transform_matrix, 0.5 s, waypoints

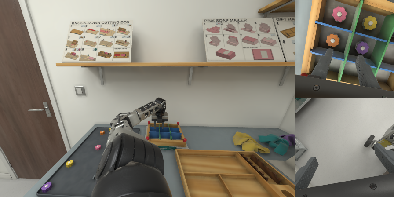R 273 -289 341, -32 -34 -88, -73 68 0, 110. L 250 706 109, 4 18 -98, 98 -21 0, 45. Base. Head 80 18. Camera 57 92 539, 17 94 -31, 98 -17 0
right matrix: -0.603 -0.729 -0.323 0.273 -0.646 0.684 -0.339 -0.289 0.468 0.005 -0.884 0.341; gripper: 0.110
left matrix: 0.203 0.978 0.042 0.250 0.961 -0.207 0.182 0.706 0.187 0.004 -0.982 0.109; gripper: 0.045
base: 0.000 0.000 0.000
head: 1.395 0.312

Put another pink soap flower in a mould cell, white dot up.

right matrix: -0.603 -0.729 -0.322 0.273 -0.646 0.684 -0.339 -0.289 0.468 0.004 -0.884 0.341
left matrix: -0.008 1.000 -0.009 0.064 0.970 0.010 0.241 0.694 0.241 -0.006 -0.971 0.101
head: 1.394 0.312
